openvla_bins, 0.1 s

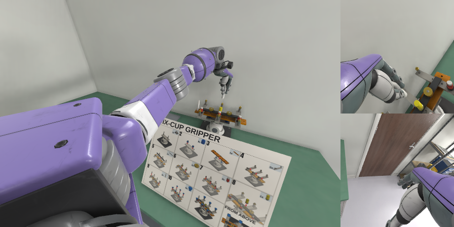R 460 217 -274, 0 85 52, 96 -15 25, 96, tips 15 -12 123, 21 106 124, 4 106 125, -13 107 122. L 307 -125 644, 9 86 51, -81 36 -46, 4, tips 15 -36 125, 24 -52 126, 6 -57 125, -10 -43 56. Base. Head 63 32. Camera 516, 0 -85 -52

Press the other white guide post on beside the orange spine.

128 128 128 128 128 128 255 128 128 128 128 128 128 128 128 128 128 128 128 128 128 128 128 128 128 0 128 128 128 128 128 128 128 128 128 128 128 128 128 128 119 128 128
